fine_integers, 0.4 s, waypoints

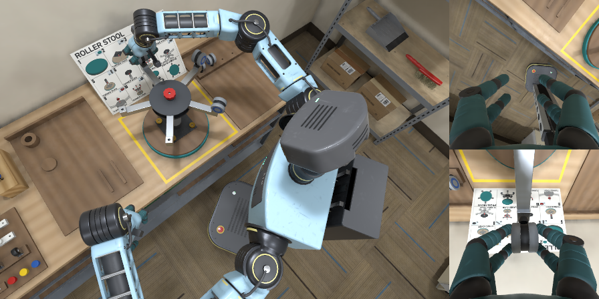R 672 -274 1104, 40 -17 -90, 47 88 4, 32, tips 18 -23 131, 19 24 131, -19 24 131, -19 -24 131. L 403 273 1124, 0 0 -100, 6 -100 0, 45, tips 18 30 131, 19 -31 131, -19 -31 131, -19 31 131. Base. Camera 217 240 1861, 5 -36 -93, -93 -36 9
67202,-27447,110439,6725,26098,-986,3154,1838,-2348,13079,1857,2425,13086,-1857,2385,13096,-1857,-2385,13078,40268,27293,112430,-31387,-1016,-17,4512,1841,3019,13097,1857,-3112,13073,-1857,-3056,13107,-1857,3052,13107,0,0,0

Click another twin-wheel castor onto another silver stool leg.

67207,-27468,109212,6713,26107,-1017,1650,1838,-335,12380,1857,-741,11614,-1857,-807,11609,-1857,735,11619,40220,27326,112448,-31384,-1016,-14,4460,1854,3037,13107,1857,-3099,13070,-1857,-3025,13104,-1857,3052,13120,-14,-14,-5
